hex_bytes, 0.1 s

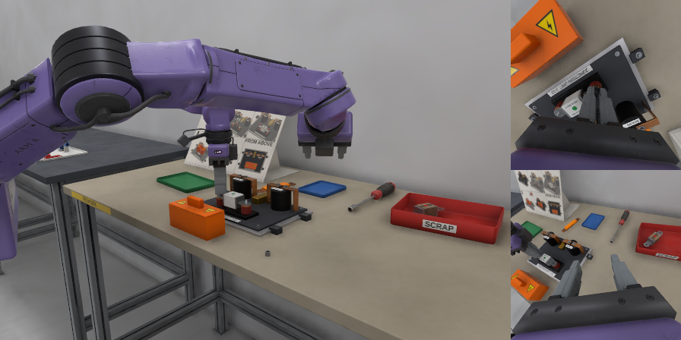R 135 176 825, 13 57 81, 99 0 -16, 54. L -96 315 1032, 0 100 1, -4 -1 100, 9. Base. Camera 381, -1 25 97, 100 2 0

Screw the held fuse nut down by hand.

8008008008008008006BC8008008007FF800838FF8800800800
